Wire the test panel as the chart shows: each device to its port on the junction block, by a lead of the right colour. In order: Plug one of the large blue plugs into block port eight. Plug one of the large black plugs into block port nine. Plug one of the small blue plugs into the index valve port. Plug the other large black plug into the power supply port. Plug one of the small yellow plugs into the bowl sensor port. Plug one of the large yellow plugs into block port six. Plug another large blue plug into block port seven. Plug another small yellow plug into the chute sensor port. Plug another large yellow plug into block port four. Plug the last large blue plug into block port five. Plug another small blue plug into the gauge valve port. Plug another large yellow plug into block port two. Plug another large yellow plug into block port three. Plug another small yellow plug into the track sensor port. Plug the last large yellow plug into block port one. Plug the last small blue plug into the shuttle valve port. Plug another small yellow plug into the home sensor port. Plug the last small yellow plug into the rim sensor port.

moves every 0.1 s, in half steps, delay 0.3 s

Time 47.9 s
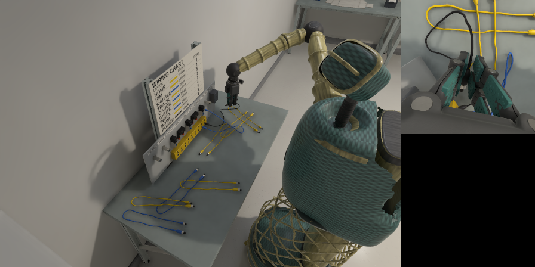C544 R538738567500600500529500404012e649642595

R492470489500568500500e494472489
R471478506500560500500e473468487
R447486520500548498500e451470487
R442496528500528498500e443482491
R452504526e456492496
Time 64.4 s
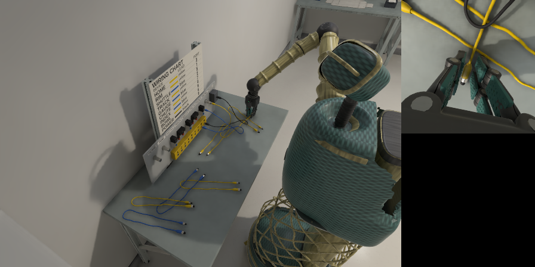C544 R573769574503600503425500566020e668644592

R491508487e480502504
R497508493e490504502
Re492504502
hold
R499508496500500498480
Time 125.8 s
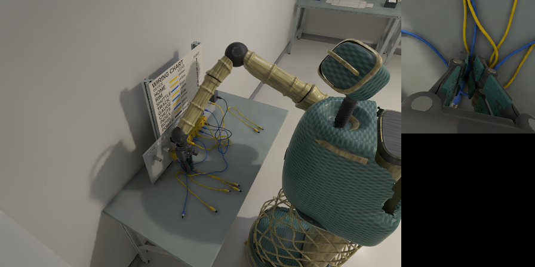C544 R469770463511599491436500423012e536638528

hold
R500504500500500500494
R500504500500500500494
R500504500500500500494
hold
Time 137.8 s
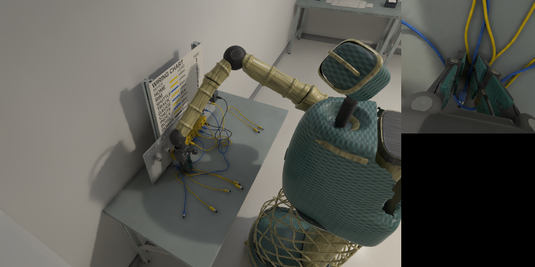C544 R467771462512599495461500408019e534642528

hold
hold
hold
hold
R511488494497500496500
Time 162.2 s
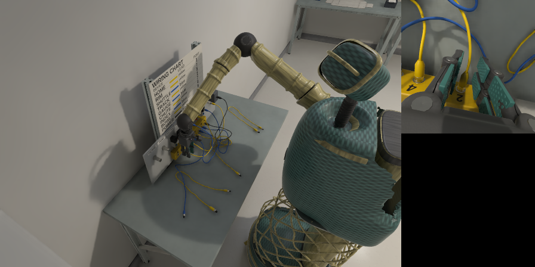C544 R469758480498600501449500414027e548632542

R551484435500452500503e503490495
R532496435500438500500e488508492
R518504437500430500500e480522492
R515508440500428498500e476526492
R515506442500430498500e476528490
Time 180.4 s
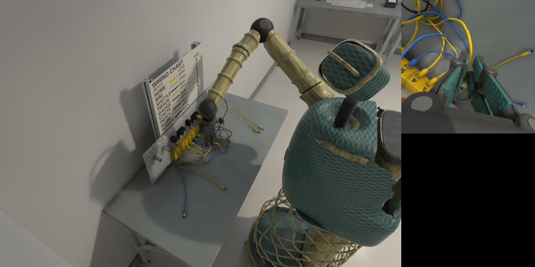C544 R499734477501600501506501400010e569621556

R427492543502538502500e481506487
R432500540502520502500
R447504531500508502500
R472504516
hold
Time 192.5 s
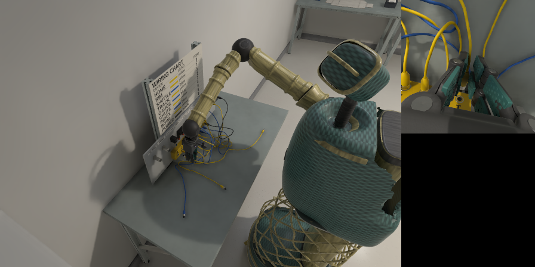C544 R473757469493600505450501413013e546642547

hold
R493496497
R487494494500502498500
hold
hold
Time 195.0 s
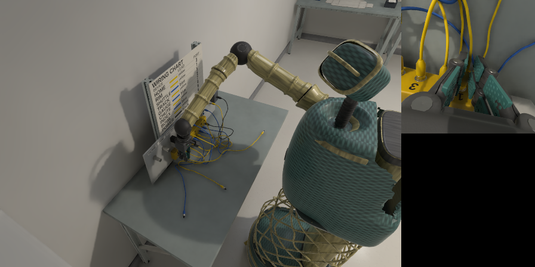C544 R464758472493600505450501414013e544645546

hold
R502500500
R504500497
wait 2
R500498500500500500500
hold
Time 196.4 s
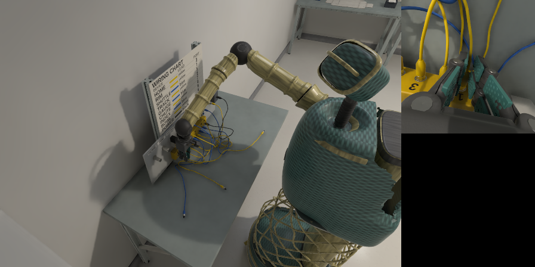C544 R464758472492600505450500414013e544645546

hold
R506488497
R518464488
R531450470500490500500e515470501
R539462439500468498500e503486493
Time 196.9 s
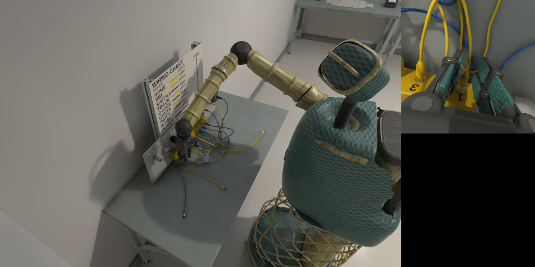C544 R465758472493600505449500414027e544645546

R531484419498446498504e484504479
R511502410499432496500e468522470
R495508413499426496505e458532463
R490510416499424496500e458538461
R488510417499424496500e459536457
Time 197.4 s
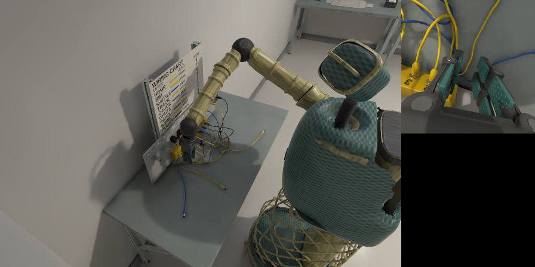C544 R472749460492600503469500405028e545640544

R488510417499424496500e458538453
R488508415500424498504e460538451
R488510417500424498500e461536448
R488510419502426500500e462534442
R488510417502426500500e464534440
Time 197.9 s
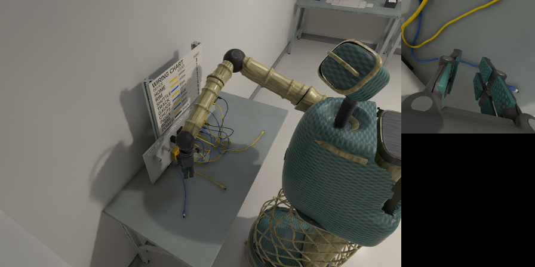C544 R470752437496600499538500407033e534649533

R490510414502424500504e465536435
R488508415502424500500e466536431
R489508423502428500500e471532434
R491508434502438500500e479522445
R495506452500456500500e486514458
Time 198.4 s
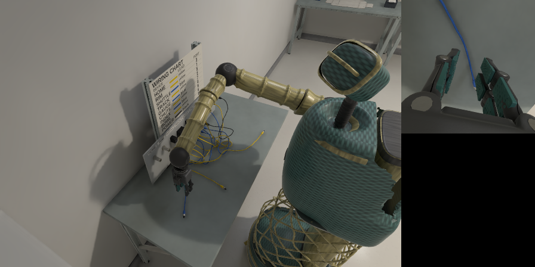C544 R467754415499600499589500454041e523659516

R497504476500478500500e494506479
R499500494e499502496
Re500500502
hold
R502510500500500502484
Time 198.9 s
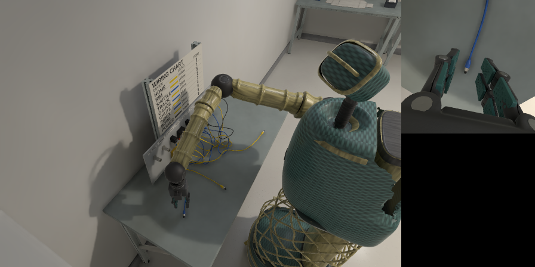C544 R465756400501600500600499500041e518665503

R506536499
R510554498500498500484e493532497
R508554498
R504544499
R502534500
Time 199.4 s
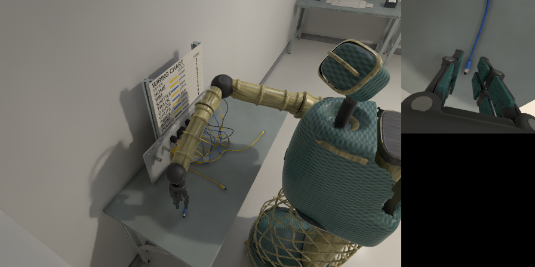C544 R465759400500600501600500500025e518666503

R502528500
R500522500e498516500
R500514502
R500508502500500500480
hold
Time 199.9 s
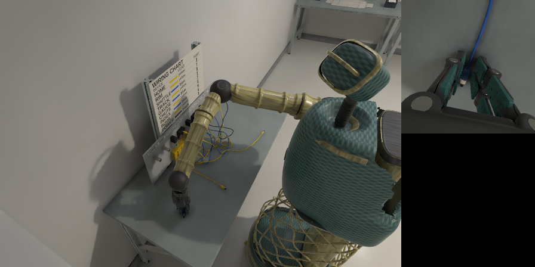C544 R466771399500600500600500501021e516672502

hold
hold
R502506500
hold
hold
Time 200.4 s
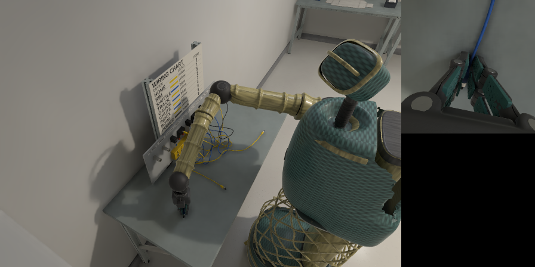C544 R466772400500600500600500501010e516673502

R502478500
R502446502500502498500e506474509
R502418512500512500500e512456520
R507412525500524500500e518444529
R511424547500542500500e525440546
R515444564500560498500e529448557
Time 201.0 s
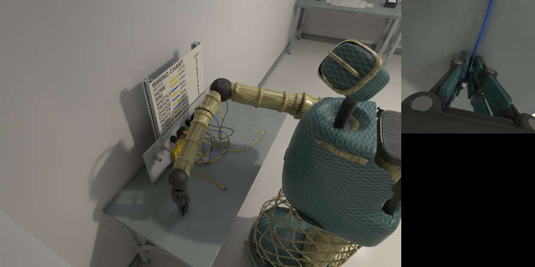C544 R466764400500600500600500500010e517670503

R517458576500570498500e533454563
R519466578502572498500e535458563
R519468578502572498500e538454558
R519468576502572498500e539454556
R517468578500572500500e544454557
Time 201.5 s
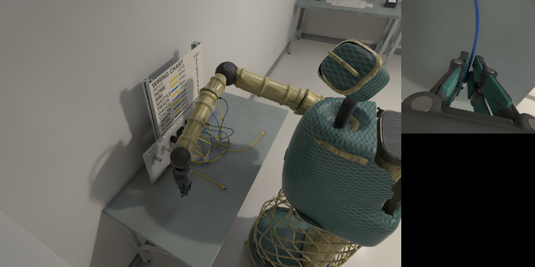C544 R470748415499600500588500453010e524656516

R517468578500572500500e545456554
R519468576502572498500e546458550
R519468576502570498500e548456548
R519468576502570498500e550458545
R517468576500572498500e553458545
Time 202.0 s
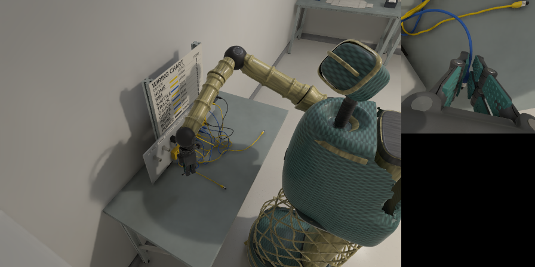C544 R475739436499600500540500408010e535643531

R512470581500572498500e553462543
R502470583502568500500e550464539
R479480580502556500500e536480530
R457490572500540500500e518498519
R448498557500522498500e502510508
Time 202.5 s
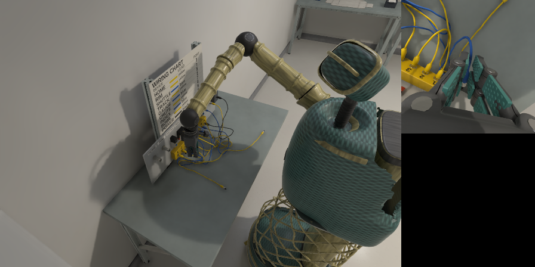C544 R479731457500600500474500403010e549632544

R452502538502510500500e492512500
R473504517
hold
hold
hold
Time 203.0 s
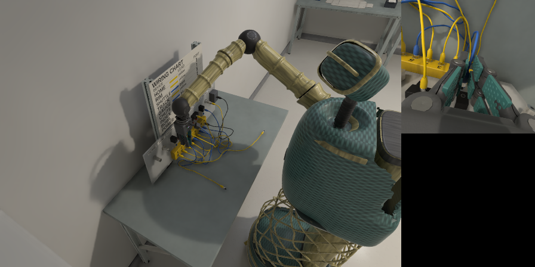C544 R468729473501600500450500414010e553632549

R493498493
R486496491500500502500
R486496492
R490498500
R493504505
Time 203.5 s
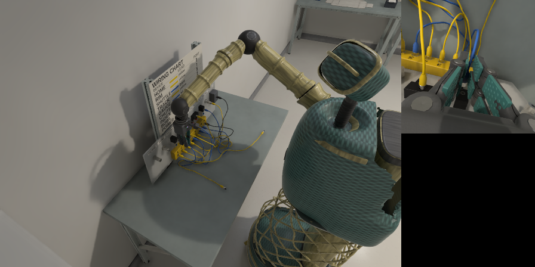C544 R467729472500600500450500413010e553632548

R493508505
R493504503
R493498503
R489498504
R487498507
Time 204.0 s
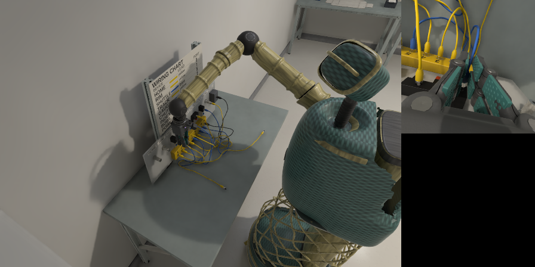C544 R464730473500600501450500414010e551632547

R485498507
R485498507
hold
hold
R496498501e501502504
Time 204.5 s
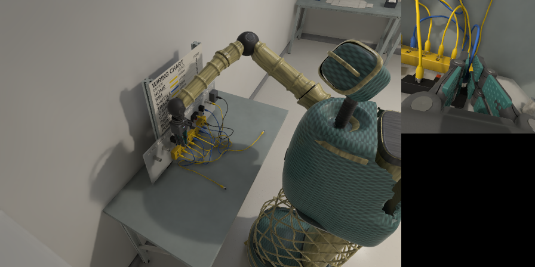C544 R463730473500600500450500414010e551633546

R502498498e503500504
hold
R502498498
hold
hold
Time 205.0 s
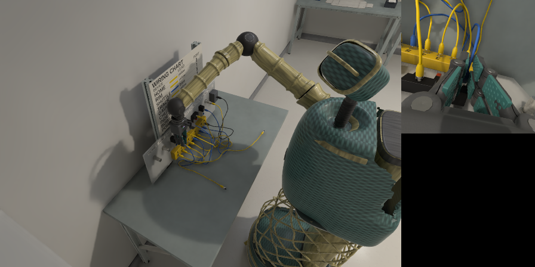C544 R463730474500600500450500414010e551633547

R502498498500498500517
hold
hold
hold
hold
R500498500
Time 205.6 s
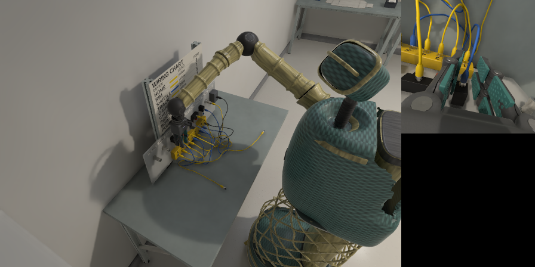C544 R463730473500600500450500413028e551633547

R505484495
R516460489
R536452477500490500500e521472504
R560466462500472500500e520482510
R563488457500454500503e512496512
R550504462500438500500e502510512
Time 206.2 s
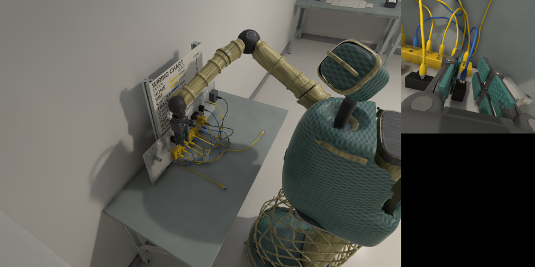C544 R465724472499600500451500413027e552630547

R538512466500432498500e496520511
R533516471500430498500e492526510
R531516472500430500500e492528510
R531520472500430500500e489528508
R533522471500430498503e487528507
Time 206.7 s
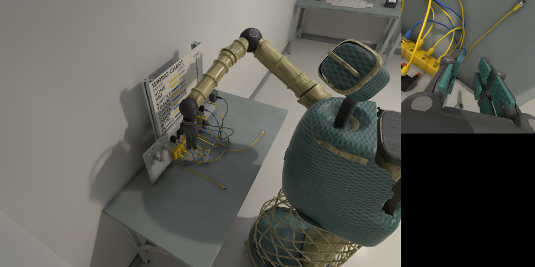C544 R479723462499600500499500400030e555630549

R533526471500430498500e487530507
R531526472498430500503e487530505
R533528471500430500500e486530503
R533528471500430500500e484530499
R533530469500430500500e484532499
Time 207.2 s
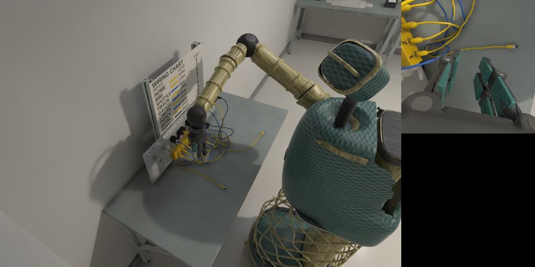C544 R487729454500600500561500421035e552637551

R531532472500430500503e483530497
R531536472500430498500e481532496
R531538472500430498500e480532494
R533540469500430500500e480534494
R533540471498432500500e480536490
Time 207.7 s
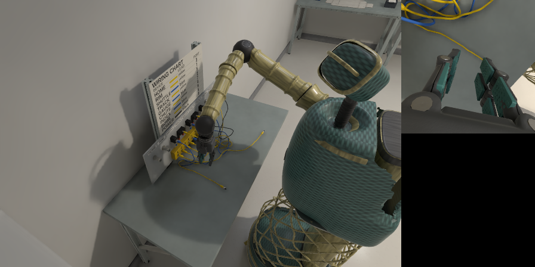C544 R496737447500600500597500474038e548645551

R533540471498432500500e479534488
R531540472500430500504e479532488
R533542471500430500500e479532484
R530538474500436500500e481528485
R524530479500446500500e483524485
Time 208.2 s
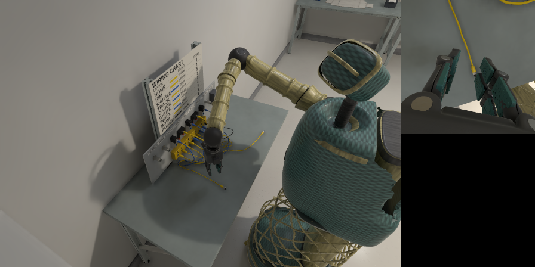C544 R505748439500600500592500538038e542654549

R517520484500464500500
hold
hold
hold
R500500500
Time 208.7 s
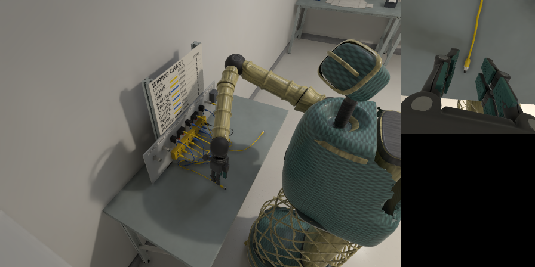C544 R511756433500600501565499576042e538661545

R500506500500500500482
R500530502500496500500
R503554506500496500485e492534502
R503558504500496500500
R500546502
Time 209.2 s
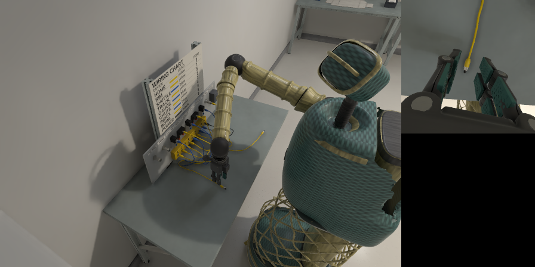C544 R511757433500600501564500577026e537661545

R500534500
R502528500e496522501
R502522500
R500514500
R500508500
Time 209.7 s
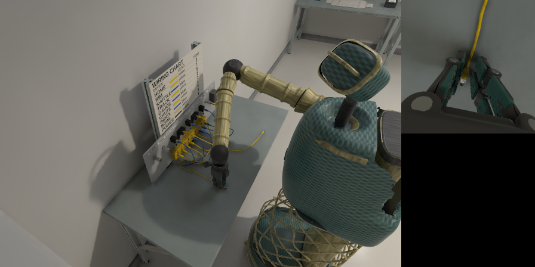C544 R511770434500600501562499578020e535668544

hold
R498508500500500498480
hold
hold
hold
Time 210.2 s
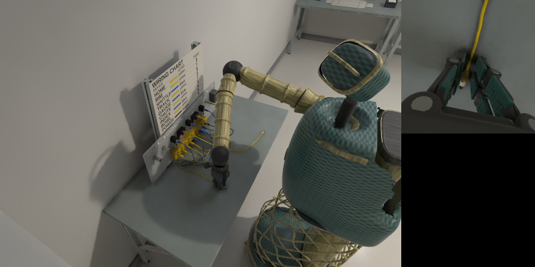C544 R511771434500600500562500578020e535670545

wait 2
R500474500500504500500
R494442499500512500500e511464506
R481426498500534500500e511460504
R469434498502558498500e506466497
R461450497502570498500e503466493
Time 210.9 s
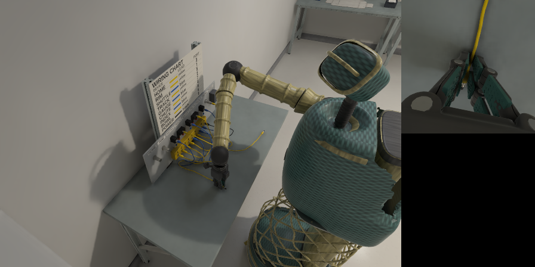C544 R511770434500600500563500577010e535669545

R458466496500574500500e500476490
R459470498500574502500e497480486
R459472498500574502500e497476486
R459472498500574500500e497476482
R460472495500574500500e497478482
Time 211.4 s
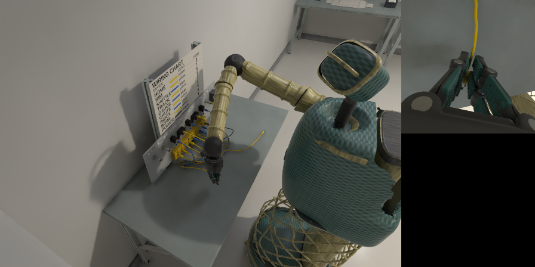C544 R503755434500600500593500536010e537660544

R461470497500574500500e499474482
R461470497500574500500e499472482
R459470498500574500500e498472480
R459472498502574502500e496474478
R459474498502576500500e498472480
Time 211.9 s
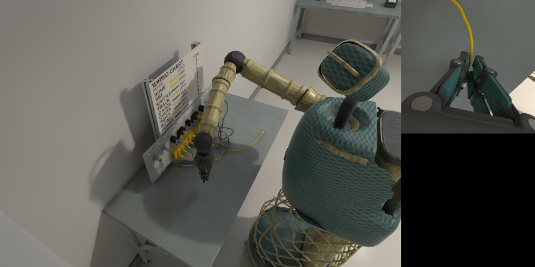C544 R492747433500600500595500468010e536653540

R459472498500576500500e500468478
R458470496500574500500e500470478
R460470495500574502500e499470476
R460472495500574502500e499472474
R459472498500574500500e499472474
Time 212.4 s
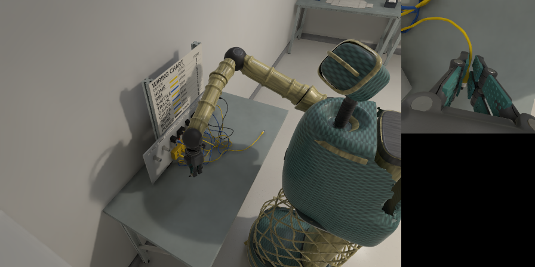C544 R481740432501600500552500414010e536646534

R455470501500574500500e499472472
R448474504500572500500e497476472
R434482517500562500500e493490475
R420490530500548500500e488504480
R427500534500528502500e488514488
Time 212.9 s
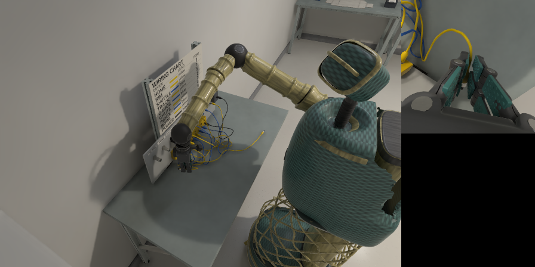C544 R470732432500600500485500401010e535638527

R443502529500510502500e489516494
R470502516500502502500
hold
hold
hold
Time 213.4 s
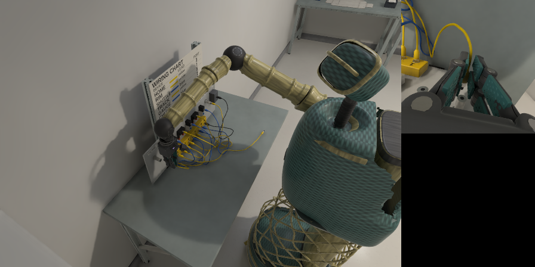C544 R452730439501600500450500413010e533640523

R495498495500500498500
R488494492499500496500
R487494494
R490498500
R493504505
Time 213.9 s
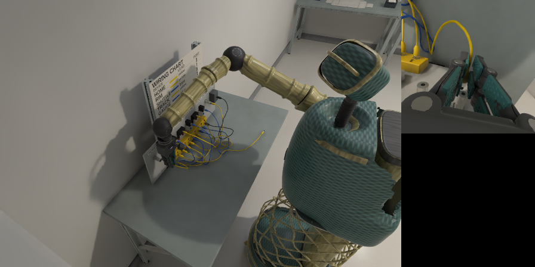C544 R450729439500600500450500413010e532640522

R493506505
R493504503
R493500503
R489500504
R487500507
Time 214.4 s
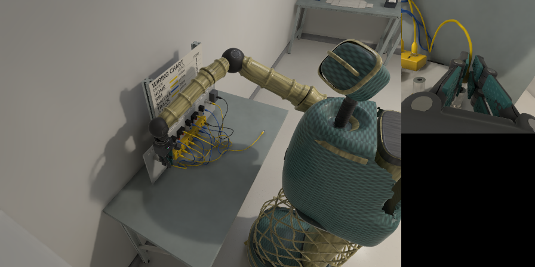C544 R448730439502600500450501413010e531641520

R485500507
R485500507
hold
hold
hold
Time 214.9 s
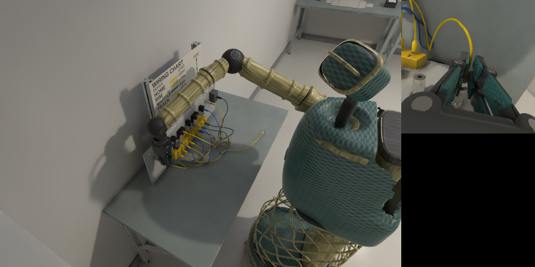C544 R446729440503600500450501413010e530642520

R498500500
R502500498e501504506
Re501504506
hold
hold
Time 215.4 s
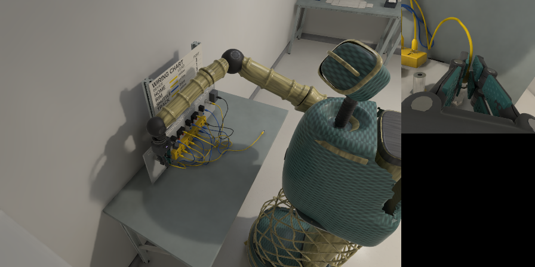C544 R446729440502600500450501413010e530642520

hold
R502498498500500500517
hold
hold
hold
hold
